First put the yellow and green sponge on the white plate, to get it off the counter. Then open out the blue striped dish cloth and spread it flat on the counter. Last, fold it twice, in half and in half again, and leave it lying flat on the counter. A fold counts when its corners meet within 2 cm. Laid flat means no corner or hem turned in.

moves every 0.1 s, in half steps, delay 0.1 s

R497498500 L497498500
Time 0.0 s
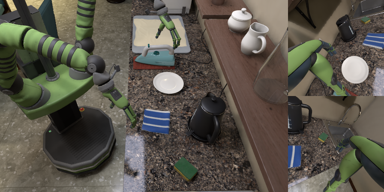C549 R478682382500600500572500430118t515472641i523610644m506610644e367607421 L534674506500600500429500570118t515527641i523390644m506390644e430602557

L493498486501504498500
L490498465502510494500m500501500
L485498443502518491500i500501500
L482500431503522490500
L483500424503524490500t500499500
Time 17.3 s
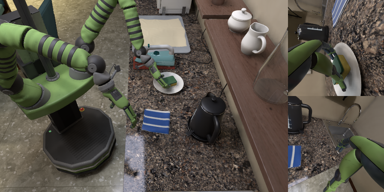C549 R478682383500600500572500430118t515472641i523610644m506610644e367607421 L538736490565574518474499596087t515510643i523408644m506409644e464615551

L477436497496496507500t500497501i500502500m500501500
L483440502494492513500t500492503i500506500m500503500
L489446507491490521500t499496501m500504500
L492448509487486525500t500497501i500503500m500502500
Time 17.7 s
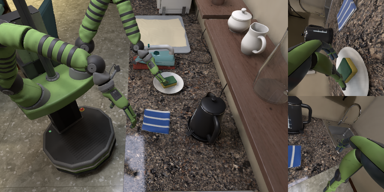C549 R478682382500600500572500430118t515472641i523610644m506610644e367607421 L534726489562576518472500596081t516507644i523411644m506410644e453608550

L495450509487486528500t500490502i499507500m500504500
L498452509486484530500t500502499i500505500m500504500
L499454507487484531500t500498499i500505500m500505500
L500458510485482531500t500499499i501505500m500505500
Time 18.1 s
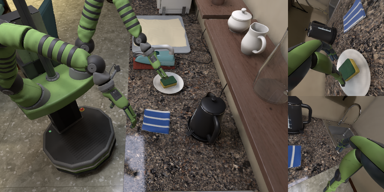C549 R478682382500600500572500430118t515472641i523610644m506610644e367607421 L532719490549585517465502594068t515500646i523418644m506415644e445604549

L500462510485484531500t500491501i500505500m500505500
L501466511486484530500t500494501i500505500m500507500
L501470508486486530500t500495501i500505500
L502476510487486528500t500495500i500505500m500505500
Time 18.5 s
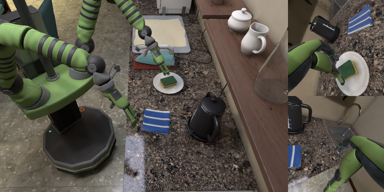C549 R478682382500600500572500430118t515472641i523610644m506610644e367607421 L532714491532594513456503590058t515495646i523424644m506422644e441603549

L502482510488486527500i500505500m500505500
L504486508488486524500t499495500i500505500m500505500
L504490508489488522500t499495500i500504500m500505500
L503492505491490521500t500498500i500501500m500501500
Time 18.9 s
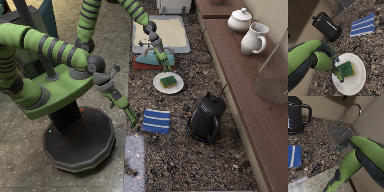C549 R478682382500600500572500430118t515472641i523610644m506610644e367607421 L532711492517598509449501586045t515489646i523430644m506428644e442603549

L502494504t500492501i499505499m500502499
L502496501496496507500t500499500i500501500m500502500
Lt500496501i500502500m500501500
L497498500t500503500i501499501m500501501
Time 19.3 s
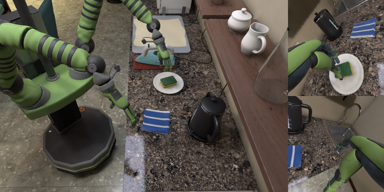C549 R478682382500600500572500430118t515472641i523610644m506610644e367607421 L532710493508600505445500584035t515483647i523435643m506431643e444604550

Li500499500
Lt500503499i500499500
R502502510t500501500i500499500
R511510527500502500500t500506502i500496501m500498500
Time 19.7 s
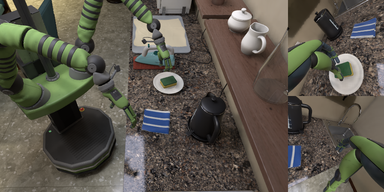C549 R478682382500600500572500430118t515472641i523610644m506610644e367607421 L532710493507600505445500583038t515486647i523433644m506432644e444604550

R521518546t500502501i500498500
R531526560500504500500t500504501i500496500m500495500
R536532566500504500500t500507501i500492500m500490500
R539538569502504501500i500496500m500495500
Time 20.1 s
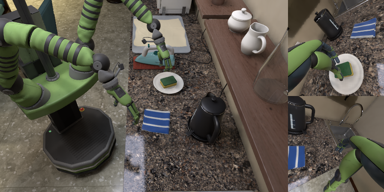C549 R482685389500600500571500429114t515477642i523606644m506607644e370608424 L532710493507600505445500583037t515485646i523433644m506432644e444604550

R541544570502504501500t500505500i500493500m500493500
R542550571502506501500t500503502i500496500m500495500
R544556572t500505502i500491500m500490500
R543560574501506498500t500510501i500496500m500494500
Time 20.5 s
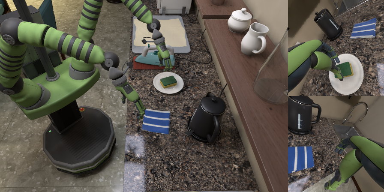C549 R489693400499600501569502427099t515484644i523598644m506598644e378611430 L532710493507600505445500583037t515485646i523433644m506432644e444604550

R541562576501506498500t500511503i500494500
R541564576501506498500t499498500i500499500m500498500
R541568573502506501500t500501498i500494500m500493500
R542572571502506501500t500506498i500490500m500488500
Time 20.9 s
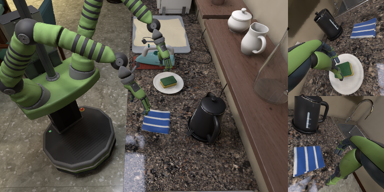C549 R496703412499600502566502425088t515489646i523592644m506592644e386615437 L532710493507600505445500583037t515485646i523433644m506432644e444604550

R541572567502506501500t500510499i500489500m500488500
R537574562502506501500t500508501i500488500m500488500
R534572556t500508501i500488500m500488500
R530572551501504498500t500511502i500489500m500495500
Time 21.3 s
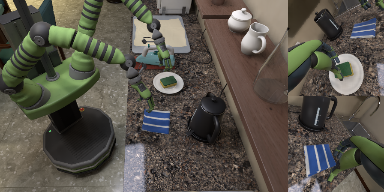C549 R503714423497600502564503423064t515498645i523578644m506576644e396623444 L532710493507600505445500583037t515485646i523433644m506432644e444604550

R527572543501504498500t500511501i500494500m500495500
R522570539501504498500t500511501i500496500m500496500
R519566534502504501500t500505500i500494498m500495499
R517562530t500501500i500497500m500498500
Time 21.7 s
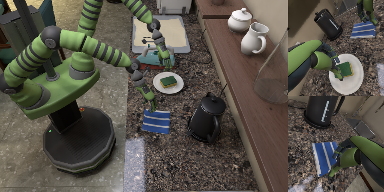C549 R508726430498600503562504422043t515511646i523569644m506569644e403630450 L532710493507600505445500583037t515485646i523433644m506432644e444604550

R514550524t499500500i500499500
Rt500510501i499495499m500497499
Rt500502500i500501500m500499500
R499500502t500504501i500498500m500498500
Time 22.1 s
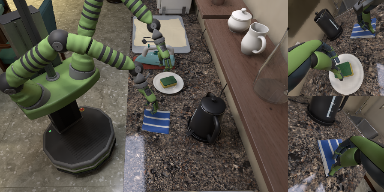C549 R510734434497600504561505421034t515516647i522564643m506566643e407636452 L532710493507600505445500583037t515485646i523433644m506432644e444604550

Rt500497500i501503501m500501501
hold
Rt500498499
Ri500501500
R496496499
R494496501
hold
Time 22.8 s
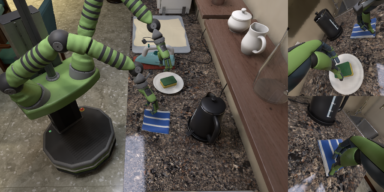C549 R510734434497600504561505421037t515515646i523567644m506567644e407637453 L532710493507600505445500583037t515485646i523433644m506432644e444604550

hold
hold
R497502497t500501500i500499500m500499500
R498508496t500502500i500498500m500498500
R499514494t500504500
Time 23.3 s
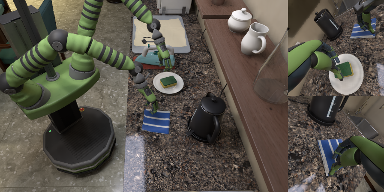C549 R510734434497600504561505421036t515515646i523566644m506566644e407636453 L532710493507600505445500583037t515485646i523433644m506432644e444604550

R501518496t500502500i500498500m500498500
R501520496t500503500i500497499
R501518496t500499500i500499500
R500514497
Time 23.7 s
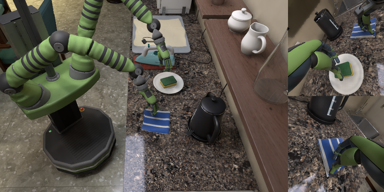C549 R511737433497600504561505421030t515519647i523563643m506564644e408638453 L532710493507600505445500583037t515485646i523433644m506432644e444604550

R498510499t500499500
R497506500
R497506500
R497506500
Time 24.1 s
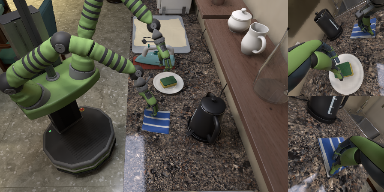C549 R511739432497600504561505421032t515518647i523564644m506564644e409639453 L532710493507600505445500583037t515485646i523433644m506432644e444604550

R497508500
hold
hold
hold
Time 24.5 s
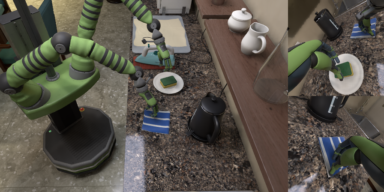C549 R511740432497600504561505421032t515518647i523564644m506564644e409640453 L532710493507600505445500583037t515485646i523433644m506432644e444604550

hold
R497500500502500501500
R497502500503500503500
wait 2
R497498497t500504500i500497499m500498499
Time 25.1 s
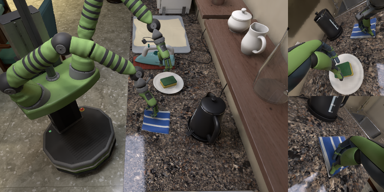C549 R511741433496600505561506421031t515518647i523564644m506564644e410640452 L532710493507600505445500583037t515485646i523433644m506432644e444604550

R498498496t500509501i499494499m500497499
R499498494t501516500i499491497m500495498
R501500493t501522500i498488496m500493498
R501500496i499490497m500493498
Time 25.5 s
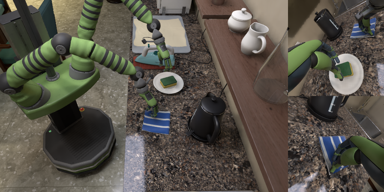C549 R511741432496600505561506421019t515526647i523558642m506561643e410640451 L532710493507600505445500583037t515485646i523433644m506432644e444604550

R501500496t500509499i500494499m500494499
Rt500502499i500498501m500496501
R501500496t500500499i500499501m500498501
Rt500498500i500501501m500500501
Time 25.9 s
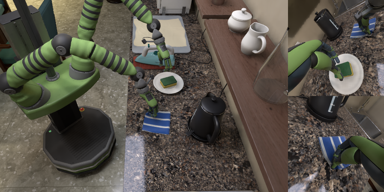C549 R511741432496600505561507421001t515536647i522551641m506554642e410641451 L532710493507600505445500583037t515485646i523433644m506432644e444604550

R501500496t500494500i501503502m500502501
Rt500491500i501505502m500503501
Rt500491500
Rt500493500
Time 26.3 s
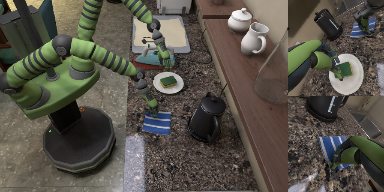C549 R512741431496600505561506421009t515531646i523554643m506555643e411641451 L532710493507600505445500583037t515485646i523433644m506432644e444604550

R497498500t500495500
hold
hold
R497494500t500497500i500502500m500502500
R496488502t500495500i500504500m500504500
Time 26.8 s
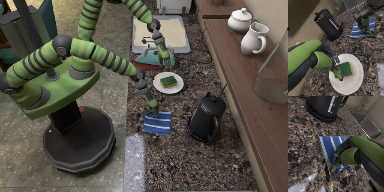C549 R512741431496600505561507421017t515524647i523556644m506556643e411641450 L532710493507600505445500583037t515485646i523433644m506432644e444604550

R494476501498494496500t500492499i500506500m500506500
R492464501495486493500t500495500i500503500m500503500
R490458500494478492500t500494500i500507501m500507501
R489460501491474492500t500498500i500503500m500503500
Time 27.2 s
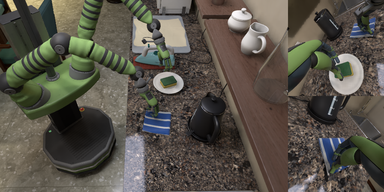C549 R512738431498600504564504424028t515518647i523561644m506561643e409639451 L532710493507600505445500583037t515485646i523433644m506432644e444604550

R486472501494472492500t500494500i500508500m500508500
R484482500495472491500t500498500i500503500m500503500
R481492498498468490500t500493499i500507500m500507500
R481496498499468489500t500497500i500503500m500502500
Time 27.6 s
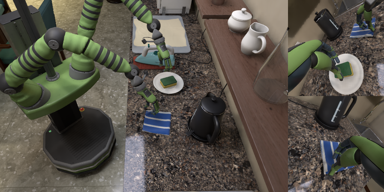C549 R510733431502600500575498434040t515513647i523568644m506568644e405633451 L532710493507600505445500583037t515485646i523433644m506432644e444604550

R481498495500466487500t500493499i500507500m500507500
R481498495500464487500t500497500i500502500m500502500
R479498493500462487500t500493499i500506500m500507500
R479500493500462487500t500497500i500502500m500502500
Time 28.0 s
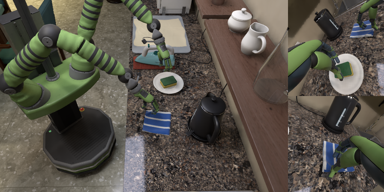C549 R508733430508600500586493449051t515508646i523574644m506574644e401628449 L532710493507600505445500583037t515485646i523433644m506432644e444604550

R478500492500460487500t500493499i500507500m500507500
R478500492499460486500t500498500i500502500m500502500
R477500494499460486500t500493499i500507500m500507500
R475500492499460486500t500497500i500503500m500502500
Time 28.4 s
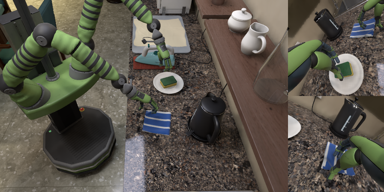C549 R506734429515599502594486469063t515502645i523579644m506580644e398625446 L532710493507600505445500583037t515485646i523433644m506432644e444604550

R475502492500460487500t500493498i500508500m500507500
R476502491500458487500t500498499i500503500m500503500e495494459
R476502491500458487500t500493498i500507500m500507500e496498458
R476502491500458487500t500497500i500502500m500502500e497500456
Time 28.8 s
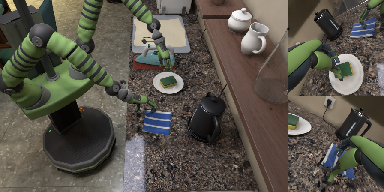C549 R503734428522598506597479491074t515497644i523586644m506586644e396623442 L532710493507600505445500583037t515485646i523433644m506432644e444604550

R476504491500460487500t500492499i500507500m500507500e498504452
R478506489500462487500t500498500i500502500m500502500
R476506488500462487500t500494501i500507500m500507500
R476506488500462487500t500494501i500503500m500504500
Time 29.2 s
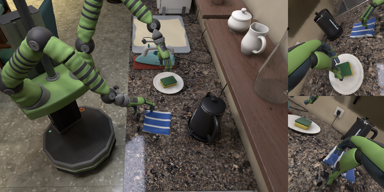C549 R500735427527596510595472512086t515490644i523592644m506591644e395623435 L532710493507600505445500583037t515485646i523433644m506432644e444604550

R476506488500462487500t500491499i500508500m500509500
R476508488499464489500t500497500i500502500m500503500
R478508489499466489500t501494499i500507500m500507500
R480508489500468490500t501497499i500501500m500501500
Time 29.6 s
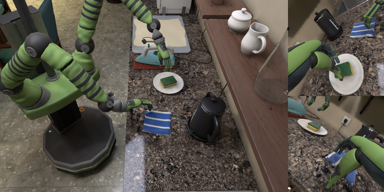C549 R497736425530594515589466532100t515484644i523598644m506599644e396625428 L532710493507600505445500583037t515485646i523433644m506432644e444604550

R480506489500470490500t500493498i500507500m500506500
R482506488500470490500t500498499i500500499m500500499
R480506489499472492500t500494498i500506500m500505500
R482510490499476492500t500491497i500507500m500507500
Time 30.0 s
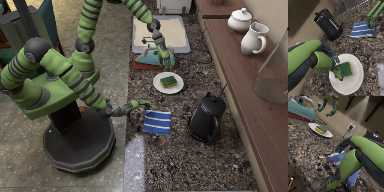C549 R494736424533592521580462546107t517480644i523602644m506603643e396627422 L532710493507600505445500583037t515485646i523433644m506432644e444604550

R486510491499482494500t498488495
Rt498488495
R494512495t497488495
hold
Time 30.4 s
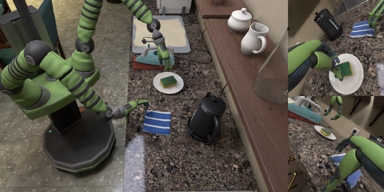C549 R493736424532592523574460554118t516475642i523610644m506610644e397628419 L532710493507600505445500583037t515485646i523433644m506432644e444604550

Rt497491496
Rt497491496
Rt505502501i500504499m500501500
Rt536526504i501515495m500512500
Rt568566492i502536483m499531496
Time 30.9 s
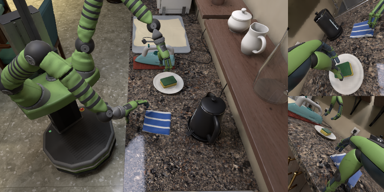C549 R493736423532592523575461554118t517474641i523612644m506611644e397628419 L532710493507600505445500583037t515485646i523433644m506432644e444604550

Rt570603467i502538479m498546489
Rt524616446i502532477m498544481
R497496500t480588452m499525485 L496496502
Rt469548474i501509491m500513488
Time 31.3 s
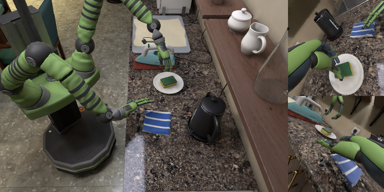C549 R493738423533592523574460554053t592591601i526656619m504663630e397629419 L532710493507600505445500583037t515485646i523433644m506432644e444604550

Rt482514494i501502498m500504496
Rt494498506i502491509m500476515
Rt493487515i503481517m500402522
Rt483480519i502466524m501365473
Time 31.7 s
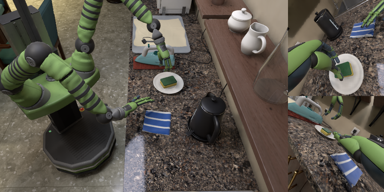C549 R493738423533591524574460554022t565617590i528655620m504653635e397629418 L532710493507600505445500583037t515485646i523433644m506432644e444604550

Rt473479516i502474517m501396427
Rt477484508i501484509m501458431
Rt488492502i500490505
Rt496495500m500500491
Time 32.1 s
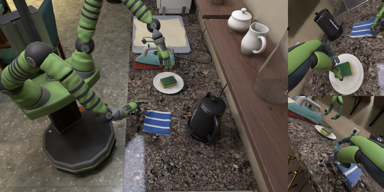C549 R493738423533591523574460554000t538594608i530625641m505529575e397629418 L532710493507600505445500583037t515485646i523433644m506432644e444604550

Rt498498501m500501494
R498502499t498499500
R497506497499500502500
R495512496496500505500
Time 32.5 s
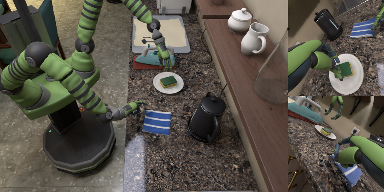C549 R493738423533591523574460554000t535591608i530619644m505530568e397629418 L532710493507600505445500583037t515485646i523433644m506432644e444604550

R497516495494500508500e511506515
R497518495494500508500e514508517
R497520495494500511500
R497522495494500511500
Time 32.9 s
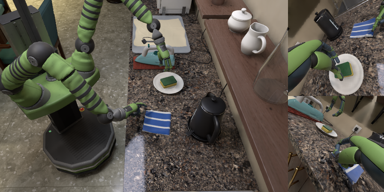C549 R492741422530593521575464555000t535592608i530619644m505530568e399630420 L532710493507600505445500583037t515485646i523433644m506432644e444604550

R498520493492500509500
R497520495494500508500
R497518495494500508500
R495514496
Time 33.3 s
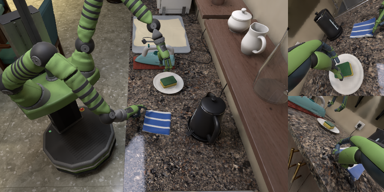C549 R492744421525595518577470556000t535592608i530619644m505530568e401632422 L532710493507600505445500583037t515485646i523433644m506432644e444604550

hold
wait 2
R499498502
R502500504
R506500505
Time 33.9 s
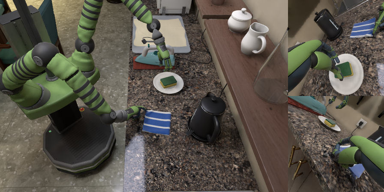C549 R492746420523596516578472556000t535592608i530619644m505530568e402632422 L532710493507600505445500583037t515485646i523433644m506432644e444604550

R506500505
R505498504
hold
R499500502
